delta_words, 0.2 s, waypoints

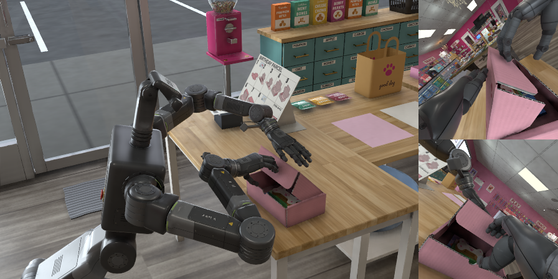R 139 835 1375, 53 81 27, 72 -59 37, 57, tips 15 11 124, 21 82 125, 4 83 125, -12 83 122, -28 85 109. L 231 868 1482, 16 95 -26, -53 30 79, 27, tips 54 -104 74, 27 -143 96, 4 -150 106, -18 -145 97, -40 -123 85. Base. Camera 1738, -2 45 89, 100 5 0

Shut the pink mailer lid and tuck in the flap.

R left 2 down 2 near 4 tipaway 0 open 2t500501500i500505500m500499500r500500500l500500500 L left 5 down 2 near 2 tipaway 0 open 4t507503501i500499499m500497496r500500500l500500500 B500500500
